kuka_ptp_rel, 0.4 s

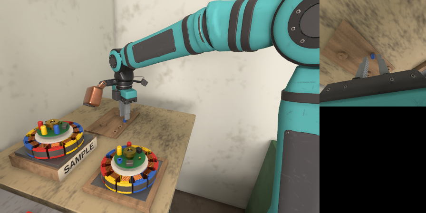R joints 12 7 103 0 69 -86, 697 -132 49, 0 0 -100, -96 26 0, 27. Base. Camera 215 364 408, 49 -77 -42, -83 -56 6

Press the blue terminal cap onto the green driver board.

PTP_REL {A1 0.02, A2 0.28, A3 0.79, A4 0.00, A5 -1.08, A6 -0.01}
GRIP(26.0)
